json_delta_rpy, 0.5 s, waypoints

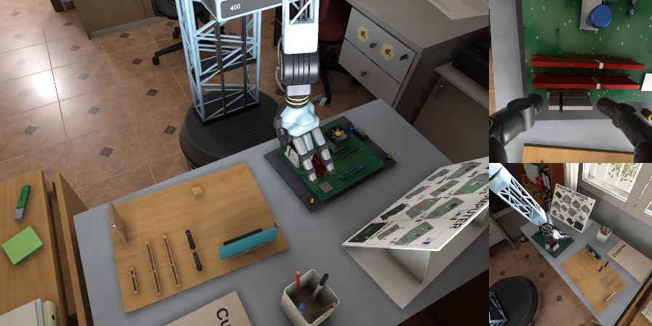R 657 -108 805, 10 1 -99, 99 9 10, 66, tips 0 -46 176, 30 122 159, 0 44 178, -30 122 159. Camera 1146 -508 1552, -55 27 -79, 45 89 -1

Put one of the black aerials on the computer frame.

{"arm": {"position": {"x": -2.9, "y": -0.4, "z": 44.9}, "thumb": {"thumb_x": 0.0, "thumb_y": -0.5, "thumb_z": 0.0}, "index": {"index_x": 0.0, "index_y": 2.8, "index_z": -1.8}, "ring": {"ring_x": 0.0, "ring_y": 2.6, "ring_z": -1.8}}}
